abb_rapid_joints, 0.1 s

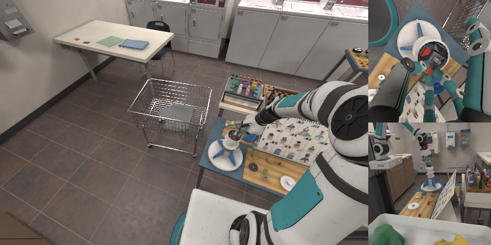R joints 4 13 123 25 42 -3, 513 39 1001, 10 27 -96, 94 -34 1, 12, tips 0 -14 146, 93 -30 143, 8 10 147, -8 11 146, -94 -30 143. Torso joints 705. Base. Camera 14 208 1644, 59 17 -79, 28 -96 0
MoveAbsJ [4.1,13.2,122.9,24.7,41.6,-2.8], vmax, fine, tool0;
g_MoveTo 11.8;
Set_thumb [0.0,-14.5,146.0];
Set_index [93.1,-30.4,142.9];
Set_middle [8.2,10.5,146.7];
Set_ring [-8.4,11.0,146.1];
Set_little [-93.7,-30.5,143.4];
Set_torso [705.0];
Set_base [0.0,0.0,0.0];

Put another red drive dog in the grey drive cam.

MoveAbsJ [4.1,14.1,123.3,25.6,40.4,-4.0], vmax, fine, tool0;
g_MoveTo 0.0;
Set_thumb [0.0,-10.1,143.3];
Set_index [93.0,-30.0,143.4];
Set_middle [4.7,6.8,144.2];
Set_ring [-3.4,10.0,144.1];
Set_little [-94.0,-30.3,142.9];
